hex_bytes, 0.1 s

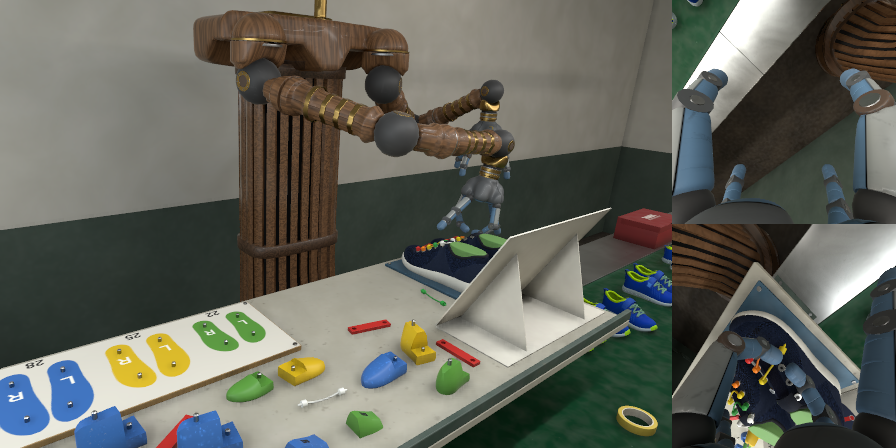R 429 464 1406, -21 98 -7, 59 7 -80, 13, tips 0 -16 163, 144 0 160, 0 16 163, -146 0 158. L 560 337 1800, 0 100 0, -79 0 -62, 195, tips 0 110 179, 110 0 179, 0 -110 179, -110 0 179. Base. Camera 557, 1 31 95, 100 -4 0

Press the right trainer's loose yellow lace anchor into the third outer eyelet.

8027F782880A8017FCEE9800800800800800800800800800800800800800800800800800800000800800800800800800800800800800800800800800800
